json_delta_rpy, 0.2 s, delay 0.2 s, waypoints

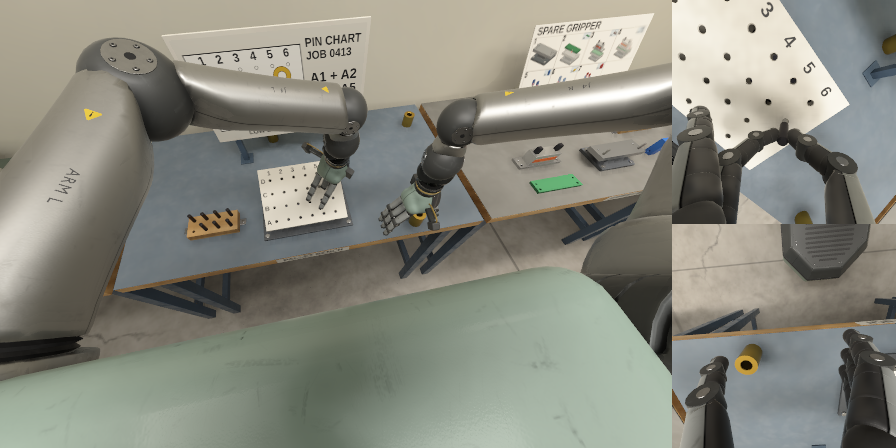R 402 -284 944, 0 0 -100, 0 100 0, 126, tips 0 -75 145, 23 74 147, 0 74 147, -23 74 147. L 577 -91 960, 34 5 -94, 68 -70 21, 6, tips 0 12 144, 23 -87 141, 0 -12 146, -23 -87 141. Base. Camera 120 -15 1513, 48 -9 -87, -20 -98 0

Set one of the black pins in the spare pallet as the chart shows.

{"right": {"position": {"x": -0.1, "y": 0.3, "z": 0.0}, "rotation": {"roll": -0.1, "pitch": 0.0, "yaw": 0.0}, "index": {"index_x": 0.0, "index_y": -0.1, "index_z": 0.0}, "middle": {"middle_x": 0.0, "middle_y": -0.1, "middle_z": 0.0}, "ring": {"ring_x": 0.0, "ring_y": -0.1, "ring_z": 0.0}}, "left": {"position": {"x": 2.0, "y": -0.4, "z": -4.0}, "rotation": {"roll": 0.3, "pitch": 0.1, "yaw": -0.1}, "grip": 0.00, "thumb": {"thumb_x": 0.0, "thumb_y": -13.3, "thumb_z": -5.7}, "index": {"index_x": 0.0, "index_y": -1.2, "index_z": -0.5}, "middle": {"middle_x": 0.0, "middle_y": 20.0, "middle_z": -10.3}, "ring": {"ring_x": 0.0, "ring_y": -1.3, "ring_z": -0.5}}, "base": {"forward": 0.1, "left": 0.1, "turn_left": 0.0}}
